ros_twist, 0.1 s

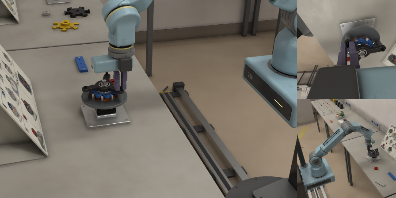R 639 70 116, 0 1 -100, 100 6 0, 7. Base. Camera 921 1213 743, -26 -83 -49, -96 29 2

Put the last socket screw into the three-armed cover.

twist: {linear: {x: 0.001, y: 0.004, z: 0.000}, angular: {x: -0.04, y: 0.01, z: -1.08}}
gripper: {position: 0.005}
cmd_vel: {linear: {x: 0.000, y: 0.000}, angular: {z: 0.00}}
